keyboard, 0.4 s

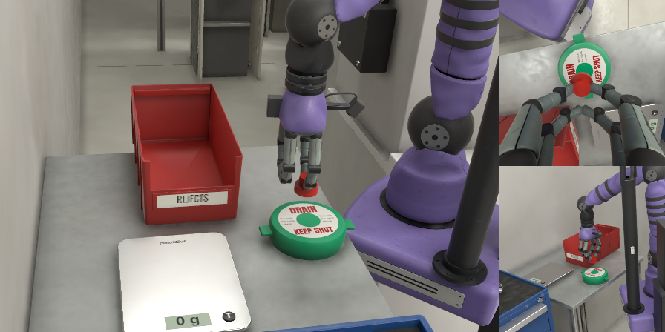R 104 519 885, 0 100 -1, 6 -1 -100, 20, tips 18 -17 146, 18 18 146, -18 6 142, -18 -6 142. Camera 1481, 3 50 87, 100 -6 0

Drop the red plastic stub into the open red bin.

> a61 r53 w45 x15 thumb 0 -3 1 index 0 5 2 middle 0 4 3 ring 0 -4 3
